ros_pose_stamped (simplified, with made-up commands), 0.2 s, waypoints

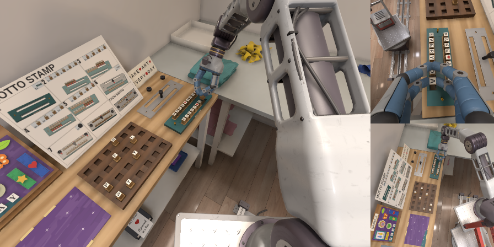R 844 146 70, -49 31 -82, 53 85 0, 0, tips 18 -5 146, 18 5 146, -18 13 146, -18 -12 145. Base. Head 2 52. Camera 278 193 578, 61 2 -79, 4 -100 0
pose: {position: {x: 0.8436, y: 0.1458, z: 0.0700}, orientation: {x: -0.264, y: -0.916, z: -0.085, w: 0.290}}
gripper: {position: 0.0000}
thumb: {thumb_x: 0.0184, thumb_y: -0.0048, thumb_z: 0.1459}
index: {index_x: 0.0184, index_y: 0.0053, index_z: 0.1464}
middle: {middle_x: -0.0184, middle_y: 0.0126, middle_z: 0.1456}
ring: {ring_x: -0.0184, ring_y: -0.0116, ring_z: 0.1453}
base: {forward: 0.0000, left: 0.0000, turn_left: 0.000}
head: {pan: 0.040, tilt: 0.910}

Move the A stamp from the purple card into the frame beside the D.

pose: {position: {x: 0.8436, y: 0.1468, z: 0.0570}, orientation: {x: -0.264, y: -0.917, z: -0.085, w: 0.288}}
thumb: {thumb_x: 0.0184, thumb_y: 0.0110, thumb_z: 0.1371}
index: {index_x: 0.0184, index_y: -0.0193, index_z: 0.1327}
middle: {middle_x: -0.0184, middle_y: -0.0100, middle_z: 0.1344}
ring: {ring_x: -0.0184, ring_y: 0.0107, ring_z: 0.1338}
head: {pan: 0.042, tilt: 0.910}
